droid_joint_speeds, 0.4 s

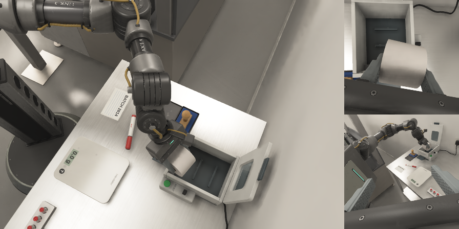R joints 87 38 -37 116 -62 36 -80, 407 -68 544, -19 92 -35, 98 19 -4, 110. L joints 57 78 -53 92 -72 -25 -53, 511 647 166, 41 25 -88, 51 -86 0, 62. Torso joints 861. Camera 696 551 947, -39 15 -91, 32 95 2

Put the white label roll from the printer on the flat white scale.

[0.00, 0.00, 0.00, 0.00, 0.00, 0.00, 0.00, 0.00, -0.16, 0.16, 0.00, 0.76, 0.14, 0.07, -0.06, 0.53, 0.000]
